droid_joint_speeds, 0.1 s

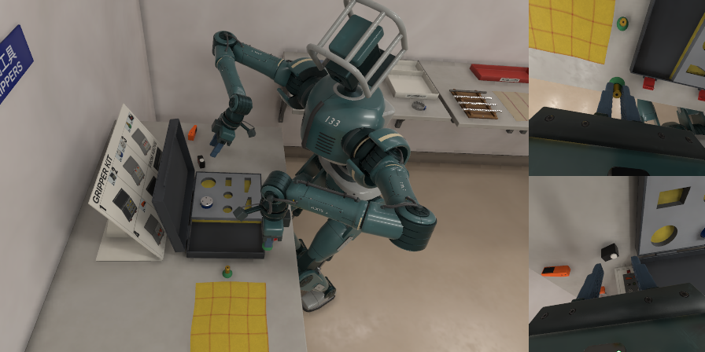R joints 106 53 -108 136 -112 85 105, 392 -207 100, 40 -15 -91, 34 94 0, 48. L joints 122 56 -115 111 107 -86 26, 419 257 163, 0 0 -100, -42 -91 0, 14. Torso joints 318. Base. Camera 762 738 999, -38 -60 -71, -89 45 9

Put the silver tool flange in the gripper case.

[0.03, 0.76, -0.06, 0.01, -0.11, -0.15, -0.72, 0.56, 0.00, 0.00, 0.00, 0.00, 0.00, 0.00, 0.00, 0.92, 0.000, 0.000, 0.000, 0.00]
